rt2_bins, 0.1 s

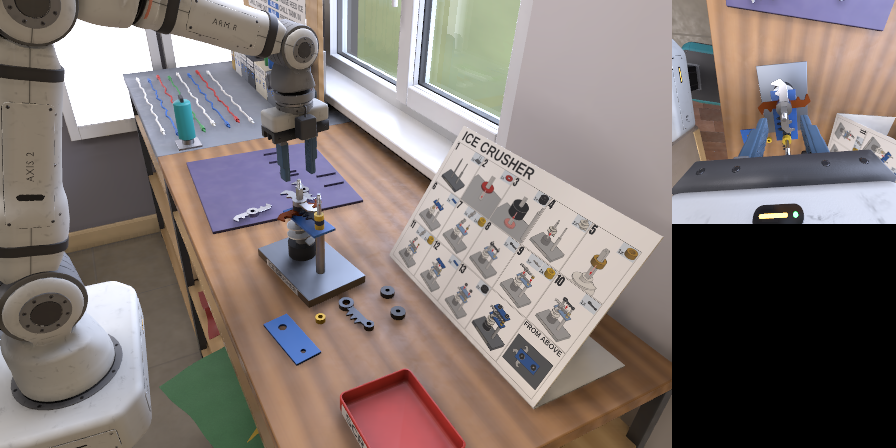R 498 128 213, 1 0 -100, 97 25 1, 43. Camera 266 -694 643, 29 79 -54, 94 -35 0

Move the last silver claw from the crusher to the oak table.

0 128 128 119 128 128 128 155
